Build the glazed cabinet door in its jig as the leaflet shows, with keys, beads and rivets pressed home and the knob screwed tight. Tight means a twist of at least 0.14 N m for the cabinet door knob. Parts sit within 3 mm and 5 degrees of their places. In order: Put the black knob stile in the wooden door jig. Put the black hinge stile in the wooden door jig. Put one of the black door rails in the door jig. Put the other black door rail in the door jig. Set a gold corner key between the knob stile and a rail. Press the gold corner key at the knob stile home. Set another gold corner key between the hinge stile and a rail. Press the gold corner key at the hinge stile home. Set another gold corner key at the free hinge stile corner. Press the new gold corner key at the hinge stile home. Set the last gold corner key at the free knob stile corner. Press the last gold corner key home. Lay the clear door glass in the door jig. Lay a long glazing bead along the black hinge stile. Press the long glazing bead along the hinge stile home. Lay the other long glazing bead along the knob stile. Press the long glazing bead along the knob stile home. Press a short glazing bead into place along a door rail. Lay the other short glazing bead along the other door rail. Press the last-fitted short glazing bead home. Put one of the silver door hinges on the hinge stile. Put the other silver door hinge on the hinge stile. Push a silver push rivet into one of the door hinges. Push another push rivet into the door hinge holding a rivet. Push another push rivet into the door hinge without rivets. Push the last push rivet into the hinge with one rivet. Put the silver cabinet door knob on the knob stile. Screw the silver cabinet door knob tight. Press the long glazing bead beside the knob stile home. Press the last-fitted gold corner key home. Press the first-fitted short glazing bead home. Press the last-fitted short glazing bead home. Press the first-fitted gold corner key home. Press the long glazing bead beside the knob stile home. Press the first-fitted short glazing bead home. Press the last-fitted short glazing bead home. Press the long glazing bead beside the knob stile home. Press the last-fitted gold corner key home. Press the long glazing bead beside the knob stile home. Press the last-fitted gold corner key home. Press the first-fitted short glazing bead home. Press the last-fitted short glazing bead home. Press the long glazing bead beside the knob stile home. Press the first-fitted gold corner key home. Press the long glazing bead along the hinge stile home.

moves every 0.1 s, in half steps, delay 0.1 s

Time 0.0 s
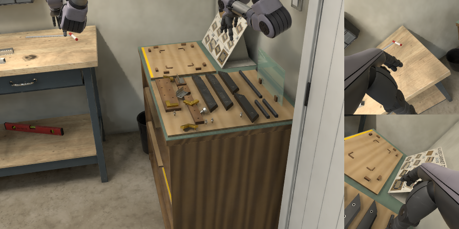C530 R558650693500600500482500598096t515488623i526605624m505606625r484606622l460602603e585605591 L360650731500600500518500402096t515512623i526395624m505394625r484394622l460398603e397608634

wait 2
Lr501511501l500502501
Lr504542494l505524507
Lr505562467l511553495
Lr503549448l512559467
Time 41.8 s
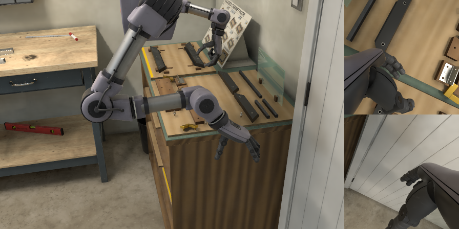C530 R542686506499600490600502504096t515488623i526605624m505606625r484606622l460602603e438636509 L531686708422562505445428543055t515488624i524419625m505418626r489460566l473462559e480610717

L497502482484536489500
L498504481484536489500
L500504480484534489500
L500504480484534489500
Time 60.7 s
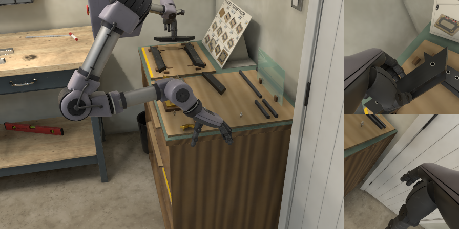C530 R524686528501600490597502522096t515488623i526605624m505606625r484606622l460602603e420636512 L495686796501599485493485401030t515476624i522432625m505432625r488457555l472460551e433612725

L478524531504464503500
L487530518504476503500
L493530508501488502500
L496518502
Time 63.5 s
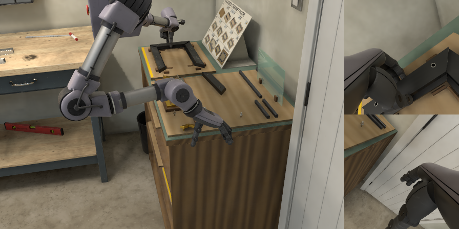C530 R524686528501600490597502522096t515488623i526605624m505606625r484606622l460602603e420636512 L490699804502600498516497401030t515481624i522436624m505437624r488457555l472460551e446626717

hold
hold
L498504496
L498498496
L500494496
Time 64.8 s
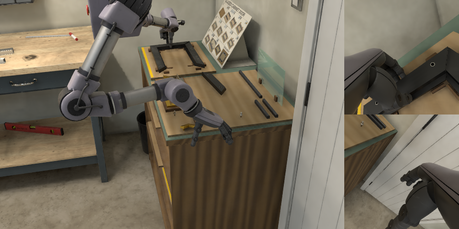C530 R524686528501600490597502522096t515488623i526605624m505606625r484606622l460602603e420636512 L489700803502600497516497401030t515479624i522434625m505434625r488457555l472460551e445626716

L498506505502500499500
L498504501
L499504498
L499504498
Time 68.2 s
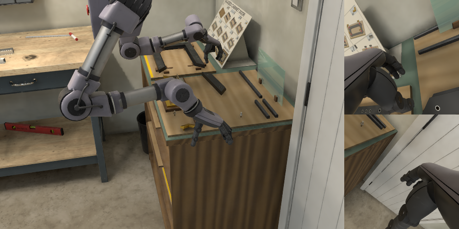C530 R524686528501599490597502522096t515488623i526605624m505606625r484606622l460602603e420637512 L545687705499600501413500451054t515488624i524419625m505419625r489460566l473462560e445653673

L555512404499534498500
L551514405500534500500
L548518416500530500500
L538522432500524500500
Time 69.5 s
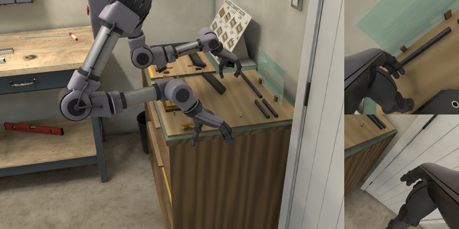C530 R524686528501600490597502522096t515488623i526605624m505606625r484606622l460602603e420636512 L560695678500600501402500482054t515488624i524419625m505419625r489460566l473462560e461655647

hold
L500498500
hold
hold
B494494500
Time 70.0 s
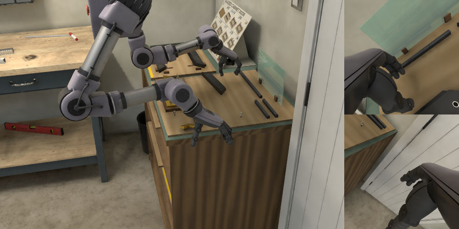C530 R524686528501600490597502522096t515488623i526605624m505606625r484606622l460602603e420636512 L560692678500600501402500482054t515488624i524419625m505419625r489460566l473462560e461655647

B484485500
B472473500
B463464500
B458459500
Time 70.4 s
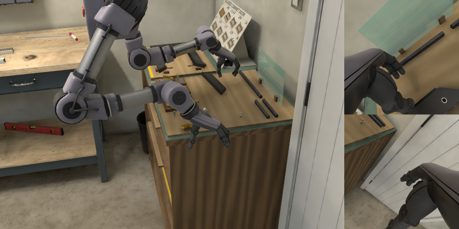C530 R520686522501600490597502522096t515488623i526605624m505606625r484606622l460602603e416637506 L556692672500600501402500482054t515488624i524419625m505419625r489460566l473462560e456654641

B456458499
B459460499
B465466500
B473473500
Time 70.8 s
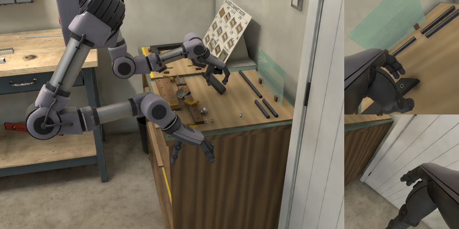C530 R505686502500599490598502522096t515488623i526605624m505606625r484606622l460602603e402636486 L541693652500600501402500483054t515488624i524419625m505419625r489460566l473462560e442654622

B484485500
hold
hold
hold
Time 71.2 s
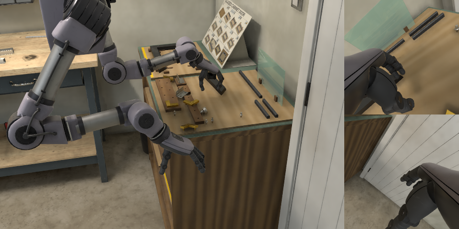C530 R498686493501600490598502522096t515488623i526605624m505606625r484606622l460602603e395636477 L535693643500600501402500483054t515488624i524419625m505419625r489460566l473462560e436655613

hold
hold
hold
L505494524500498500500
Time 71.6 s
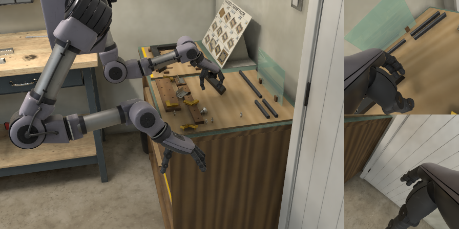C530 R499686494501600490598502522096t515488623i526605624m505606625r484606622l460602603e396636478 L535692644500600501402500483054t515488624i524419625m505419625r489460566l473462560e436655613

L512488550500494500500
L519484580500490500500
L523484596500490500500
L522492603498488501500
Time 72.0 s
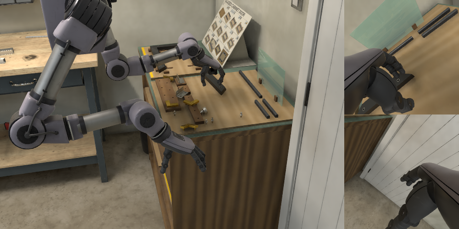C530 R499686493501600490598502522096t515488623i526605624m505606625r484606622l460602603e396636478 L537691653500600501402500479054t515488624i524419625m505419625r489460566l473462560e438654622

L522500603499488498500
L520510586499490498500
L515518566500492500500
L510524538
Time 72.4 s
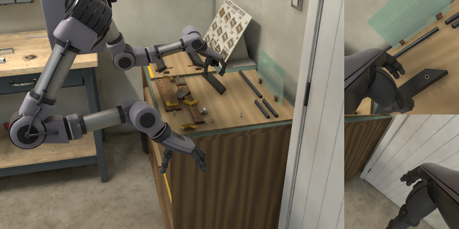C530 R499686494501600490598502522096t515488623i526605624m505606625r484606622l460602603e396636478 L541690671500600500404500472054t515488624i524419625m505419625r489460566l473462560e443650639

L503526514502498499500
L498518501
L499508498
hold
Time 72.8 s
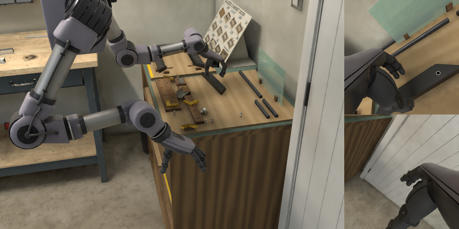C530 R499686493501600490598502522096t515488623i526605624m505606625r484606622l460602603e396636478 L543695678500600500405500469054t515488624i524419625m505419625r489460566l473462560e445649641

hold
L500516500
L501530502t500498500i500502500m500501500
L501532502t500495500i500505500m500505500
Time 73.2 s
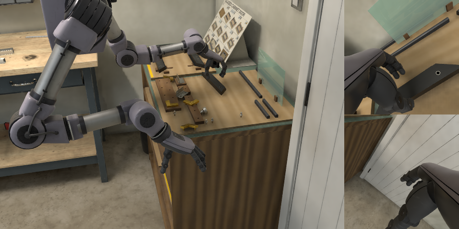C530 R499686493501600490598502522096t515488623i526605624m505606625r484606622l460602603e396636478 L543696678500600500405500469054t515488624i524419625m505419625r489460566l473462560e445649641

L500524500t500495500
L500514500t500496500i500505500m500505500
Lt500496500i500504500m500505500
Li500504500m500504500
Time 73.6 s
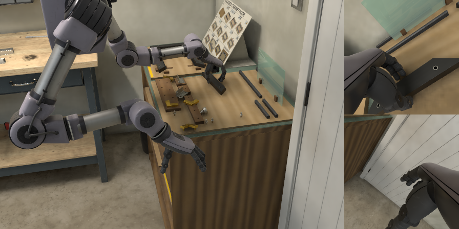C530 R499686493501600490598502522096t515488623i526605624m505606625r484606622l460602603e396636478 L543701678500600500405500469044t515483624i523424625m505424625r489460566l473462560e445649640

Lt500497500i500504500m500505500
Lt500497500i500504500m500504500
Lt500496500i500504500m500504500
Lt500501500i500504500m500505500
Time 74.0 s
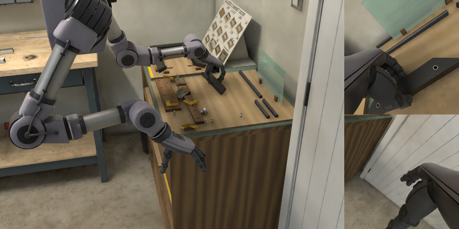C530 R499686493501600490598502522096t515488623i526605624m505606625r484606622l460602603e396636478 L543701678500600500405500469036t515480624i523429625m505430625r489460566l473462560e445649640

Li500504500m500499500
Lt501491499m500503499
Lt502473493i499509497m500510496r500500498l500500498
Lt504460485i499516494m500518492r500500497
Lt504459483i498519493m500519491r500500497l500500497
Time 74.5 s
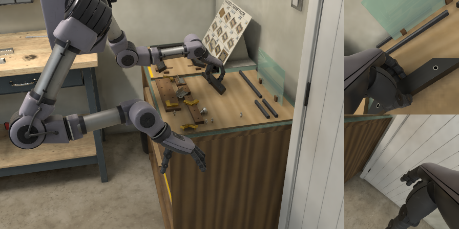C530 R499686493501600490598502522096t515488623i526605624m505606625r484606622l460602603e396636478 L543701678500600500405500469032t515478624i522432625m505432625r489460565l473462559e445649640

Li498521493m500521491r500500497
Lr500500497l500500498
Lr500500497l500500498
L500496500r500499497l500500498
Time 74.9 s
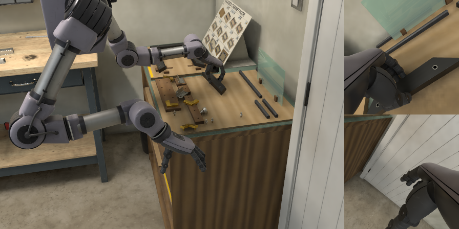C530 R499686493501600490598502522096t515488623i526605624m505606625r484606622l460602603e396636478 L543701678500600500405500469030t515476624i522432625m505432625r489460561l473462556e445649640

L500476500
L499452503499498498500r500499498l500499498
L492440511499490498500
L482444522500482500500t505460483r500499498l500499498
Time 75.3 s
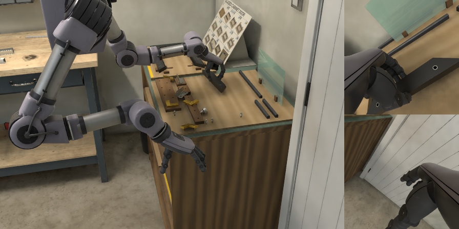C530 R499686493501600490598502522096t515488623i526605624m505606625r484606622l460602603e396636478 L543697678500600500405500469030t514476624i522432625m505432625r488459558l473462554e445649641

L473460531501472502500
L468474538500464500500
L464488540498462501500r500499499l500499499
L463490543500462500500
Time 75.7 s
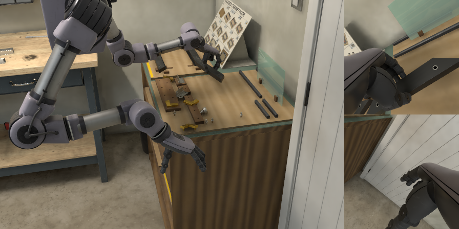C530 R499686493501600490598502522096t515488623i526605624m505606625r484606622l460602603e396636478 L538688684501600500412501452030t514476624i522432625m505432625r488458556l472461552e441649644

L463490543501462502500
L465490542500462500500
L464492540500462500500
L465492542501462502500
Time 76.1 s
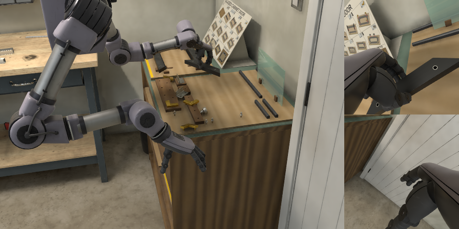C530 R499686493501600490598502522096t515488623i526605624m505606625r484606622l460602603e396636478 L530686692500600500428500430030t514476624i522432625m505432625r488457555l472460551e436649647

L465496542501462502500
L465496542500462500500
L464498540500462500500
L464500540501462502500
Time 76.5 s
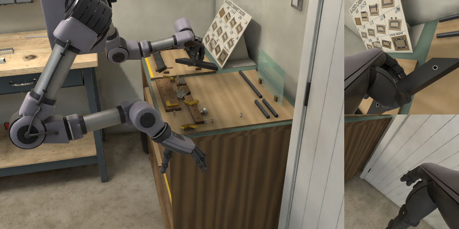C530 R499686493501600490598502522096t515488623i526605624m505606625r484606622l460602603e396636478 L523685701500600500450500413030t514476624i522432625m505432625r488457555l472460551e434648651

L464502540501462502500t506460483
L465502542501462502500
L463502543500460500500
L465504542500460500500
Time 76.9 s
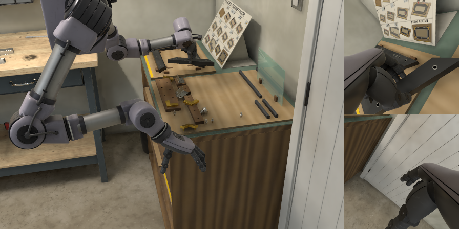C530 R499686493501600490598502522096t515488623i526605624m505606625r484606622l460602603e396636478 L516686709500600500475500403030t515476624i522432625m505432625r488457555l472460551e433646655

L463506543501462502500
L466508539501464502500
L468514538500464500500
L470524535500468500500
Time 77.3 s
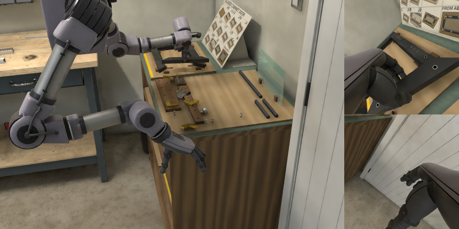C530 R499686493501600490598502522096t515488623i526605624m505606625r484606622l460602603e396636478 L508687718500600500502500400030t515476624i522432625m505432625r488457555l472460551e434644659

L481528521501480502500
L491528509
L498516501500498500500
L500506500
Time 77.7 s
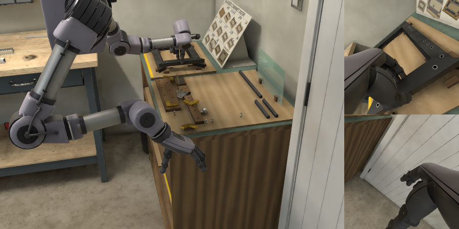C530 R499686493501600490598502522096t515488623i526605624m505606625r484606622l460602603e396636478 L504692723500600500518500402030t515476624i522432625m505432625r488457555l472460551e435644659

hold
hold
L503504496
L505510493501502502500
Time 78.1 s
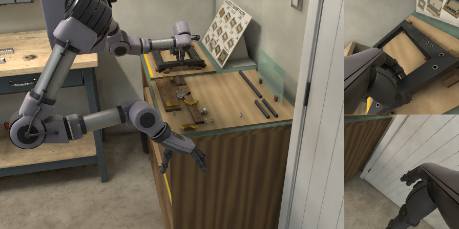C530 R499686493501600490598502522096t515488623i526605624m505606625r484606622l460602603e396636478 L504693723500600500519500402030t515476624i522432625m505432625r488457555l472460551e436644659

L504514496
L501512502
L498506510
L497504513
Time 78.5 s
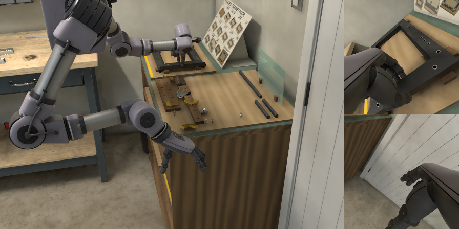C530 R499686493501600490598502522096t515488623i526605624m505606625r484606622l460602603e396636478 L504696722499600500518500402030t515476624i522432625m505432625r488457555l472460551e437644658

L498506510
L500510504
L501510502500500500500
L501510502
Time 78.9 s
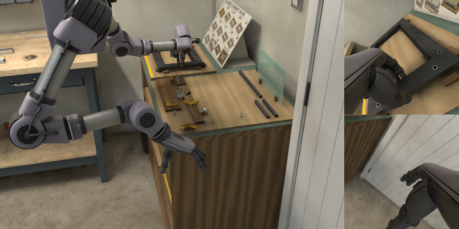C530 R499686493501600490598502522096t515488623i526605624m505606625r484606622l460602603e396636478 L504697723499600500518500402030t515477624i522432625m505432625r488457555l472460551e437644658

L502506499
L501502497
L502500495
L502502495
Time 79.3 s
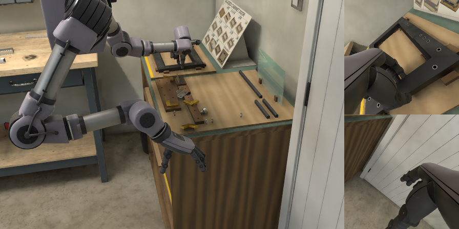C530 R499686493501600490598502522096t515488623i526605624m505606625r484606622l460602603e396636478 L504699723499600500518500402030t515477624i522432625m505432625r488457555l472460551e437644658

L500506496
L500508496
L499508498
L500506500
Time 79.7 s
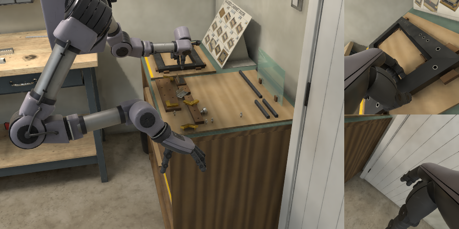C530 R499686494501600490598502522096t515488623i526605624m505606625r484606622l460602603e396636478 L504699723499600500518500402030t515476624i522432625m505432625r488457555l472460551e438644657

hold
L500502500
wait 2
Lt503479494i499511497m500511496
L500500500t500499500i500501500m500501500
L500498500t500501500i500499500m500499500
L500494500
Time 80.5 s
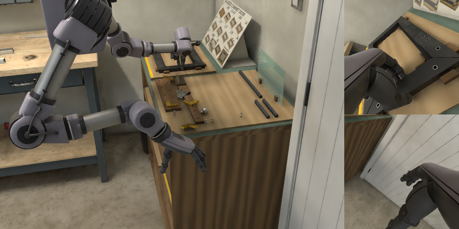C530 R499686494501600490598502522096t515488623i526605624m505606625r484606622l460602603e396636478 L504700723499600500518500402033t515479624i522431625m505431625r488457555l472460551e438644657

L500484500t500500499i500499500m500499500
L499470498t501492499i500503500m500503499r500503511l501503508
L492456488496502502500t502476494i499511497m500511496r500503508l501502506
L481450476490504507500t504464487i499518495m500517493r500501503l500500502
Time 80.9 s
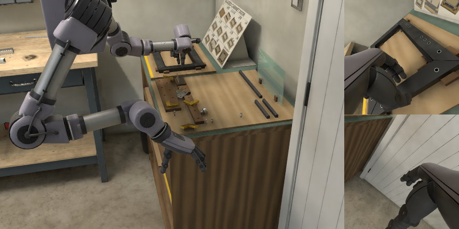C530 R499686493501600490598502522096t515488623i526605624m505606625r484606622l460602603e396636478 L504696723499600500518500402028t515474623i522432625m505432625r489460561l473462555e437644658

L463462453484508512500t500506502i500498501m500498502r500500503l500500503
L506512508504498498500t499510504i500495502m500495503r500500503
L521528528t500499500i500502499m500501500r500500501l500500501
Lt503473488i499514495m500513494r500500497l500500497
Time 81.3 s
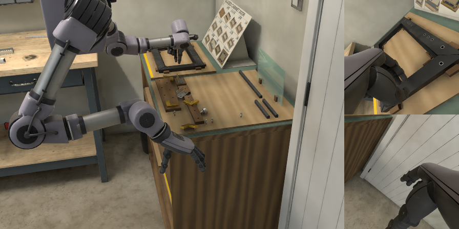C530 R498686493500600490598502522096t515488623i526605624m505606625r484606622l460602603e396636478 L502693721497600498517499401015t516466622i522436625m505436624r489460565l473462559e432644660

Lt503472486i499515494m500514493r500500497l500500497
Lt502483491i499509496m500508496r500500497l500500498
L499500498t499522508i501491503m500488506r500500504l500500503
L498494496498502501500t499524508i501490503m500485506
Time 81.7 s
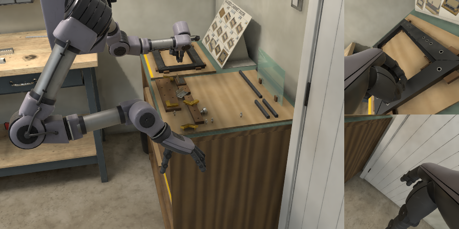C530 R499686493501600490598502522096t515488623i526605624m505606625r484606622l460602603e396636478 L503693721498600499517499401000t516450617i521442622m505447620r489460562l473462556e435644659

L493488495496502502500
L492486493496502502500m500495501r500500501
L488486486495502503500
L469488460487506509500
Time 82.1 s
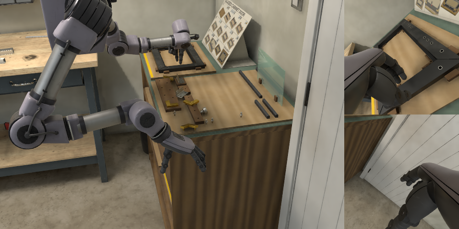C530 R499686494501600490598502522096t515488623i526605624m505606625r484606622l460602603e396636478 L502691720497600497516497401025t515473624i522433625m505433625r489460566l473462559e433644660

L450492435478510515500t500501500
L442502424474512520500
L446510427474512520500
L456520439479510517500
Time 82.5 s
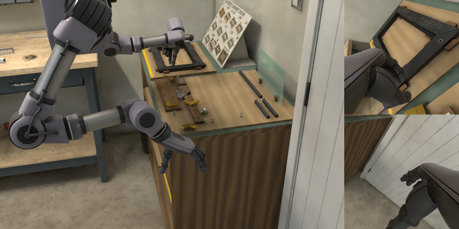C530 R499686493500600490598502522096t515488623i526605624m505606625r484606622l460602603e396636478 L492690707486598484510485402026t515474624i522433625m505432625r489460566l473462559e425644660

L465528453485508514500
L482530473491504509500
L495524489
L499516498498500501500
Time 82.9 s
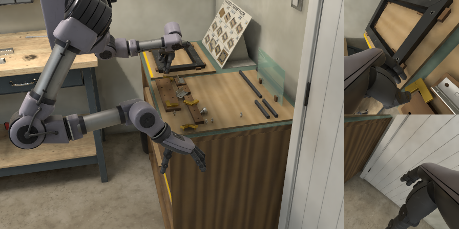C530 R499686493501600490598502522096t515488623i526605624m505606625r484606622l460602603e396636478 L486695698478594476507477403026t515474624i522433625m505432625r489460566l473462559e421646657

hold
hold
hold
L497510499
L494522496501500502500t500498500i500502500m500502500
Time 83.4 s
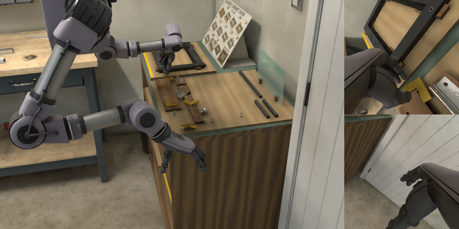C530 R499686493501600490598502522096t515488623i526605624m505606625r484606622l460602603e396636478 L486697698477594476507477403026t515474624i522433625m505432625r489460566l473462559e421647656

L493524495t500495500i500505500m500505500
L496518496m500505500
Lt500496500i500505500m500505500
Lt500496500i500505500m500505500
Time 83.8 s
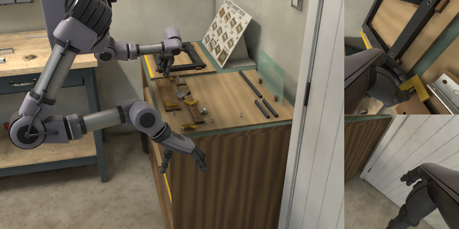C530 R499686493501600490598502522096t515488623i526605624m505606625r484606622l460602603e396636478 L485701698477594476507477403018t515470624i522437625m505437625r489460566l473462559e421647654

Lt500495500i500505500m500505500
Lt500495499i500502499m500502499
Lt501486496i500505498m500505497r500500497l500500498
Lt502478492i499509496m500509495
